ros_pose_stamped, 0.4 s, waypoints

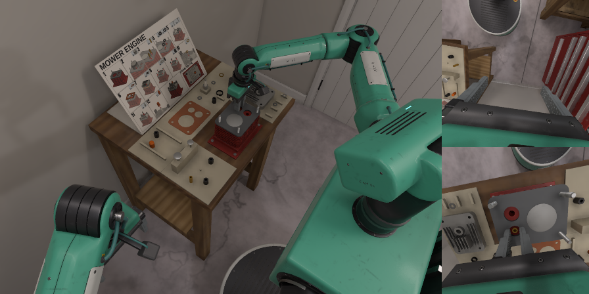R 527 -334 123, 0 0 -100, -1 100 0, 18. L 420 298 329, 0 0 -100, 0 100 0, 110. Base. Camera 181 337 971, 29 -47 -83, -82 -58 4
right_pose: {position: {x: 0.5274, y: -0.3337, z: 0.1231}, orientation: {x: 0.003, y: -1.000, z: -0.001, w: 0.002}}
right_gripper: {position: 0.0177}
left_pose: {position: {x: 0.4201, y: 0.2978, z: 0.3294}, orientation: {x: 0.000, y: -1.000, z: -0.001, w: 0.001}}
left_gripper: {position: 0.1100}
base: {forward: 0.0000, left: 0.0000, turn_left: 0.000}

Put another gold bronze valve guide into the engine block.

right_pose: {position: {x: 0.5263, y: -0.2772, z: 0.1539}, orientation: {x: 0.003, y: -1.000, z: -0.001, w: 0.001}}
right_gripper: {position: 0.0257}
left_pose: {position: {x: 0.4198, y: 0.2976, z: 0.3295}, orientation: {x: 0.000, y: -1.000, z: 0.000, w: 0.000}}
base: {forward: 0.0001, left: 0.0000, turn_left: 0.000}
